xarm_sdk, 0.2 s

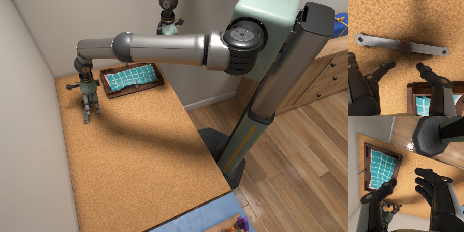R 416 27 269, 1 0 -100, -96 30 -1, 40, tips 0 -29 145, 23 27 147, 0 28 147, -23 28 147. L 690 323 38, 7 5 -100, 71 -71 1, 46, tips 0 32 145, 23 -102 129, 0 -31 147, -23 -101 130. Base. Camera 40 794 903, 21 -55 -81, -89 -44 7
right.set_servo_cartesian([415.5, 26.6, 269.3, -179.7, 0.1, -107.2])
right.set_gripper_position(267)
right.move_thumb(0.0, -29.5, 145.2)
right.move_index(23.0, 27.5, 146.8)
right.move_middle(0.0, 27.8, 147.0)
right.move_ring(-23.0, 27.8, 146.8)
left.set_servo_cartesian([689.9, 323.0, 38.2, 179.2, -4.9, 45.1])
left.set_gripper_position(307)
left.move_thumb(0.0, 32.4, 145.1)
left.move_index(23.0, -102.3, 129.4)
left.move_middle(0.0, -30.8, 146.8)
left.move_ring(-23.0, -101.3, 130.4)
base.move(0.0, 0.0, 0.0)

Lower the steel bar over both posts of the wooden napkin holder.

right.set_servo_cartesian([415.7, 26.4, 269.3, -179.7, 0.1, -107.2])
right.move_thumb(0.0, -29.6, 145.1)
right.move_index(23.0, 27.6, 146.7)
right.move_middle(0.0, 28.0, 146.9)
right.move_ring(-23.0, 27.9, 146.7)
left.set_servo_cartesian([698.3, 333.8, 37.1, 179.2, -7.5, 43.5])
left.set_gripper_position(306)
left.move_thumb(0.0, 32.6, 145.0)
left.move_index(23.0, -102.6, 129.0)
left.move_middle(0.0, -31.0, 146.7)
left.move_ring(-23.0, -102.4, 129.5)
base.move(-0.1, -0.1, 0.0)
